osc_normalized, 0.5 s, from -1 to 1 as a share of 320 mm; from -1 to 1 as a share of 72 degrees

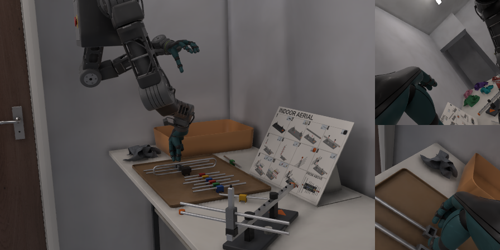R 287 78 52, 2 -20 -98, -8 98 -20, 27, tips 15 25 124, 23 68 125, 7 68 126, -10 40 66. L 359 121 459, 25 -66 -71, -24 67 -70, 96, tips 15 12 123, 21 -106 124, 4 -106 125, -13 -107 122. Base. Camera -186 -1776 579, 27 94 -20, 96 -28 -4

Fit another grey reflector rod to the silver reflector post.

[-0.005, 0.001, -0.068, -0.004, -0.002, -0.003, 0.44, 0.000, 0.000, 0.000, 0.000, 0.000, 0.000, 0.000, 0.000, 0.000, 0.000, 0.000, 0.000, 0.000, 0.000, 0.000, 0.000, 0.000, 0.000, -1.00, 0.000, 0.000, 0.000, 0.000, 0.000, 0.000, 0.000, 0.000, 0.000, 0.000, 0.000, 0.000, 0.000, 0.000, 0.000]
